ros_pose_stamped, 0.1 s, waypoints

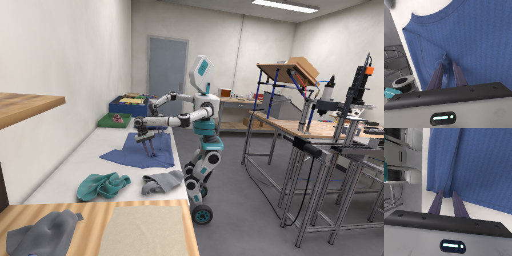R 440 -55 849, -34 -4 -94, 93 12 -34, 30. L 455 458 846, -34 -4 -94, 93 12 -35, 30. Base. Camera 287 1750 1455, -8 -95 -29, -99 5 9
right_pose: {position: {x: 0.4403, y: -0.0554, z: 0.8491}, orientation: {x: -0.653, y: -0.738, z: 0.127, w: 0.117}}
right_gripper: {position: 0.0298}
left_pose: {position: {x: 0.4552, y: 0.4580, z: 0.8459}, orientation: {x: -0.652, y: -0.738, z: 0.131, w: 0.117}}
left_gripper: {position: 0.0299}
base: {forward: 0.0000, left: 0.0000, turn_left: 0.000}

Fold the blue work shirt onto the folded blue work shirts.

right_pose: {position: {x: 0.4453, y: -0.0556, z: 0.8541}, orientation: {x: -0.653, y: -0.737, z: 0.130, w: 0.114}}
left_pose: {position: {x: 0.4602, y: 0.4577, z: 0.8509}, orientation: {x: -0.653, y: -0.737, z: 0.129, w: 0.116}}
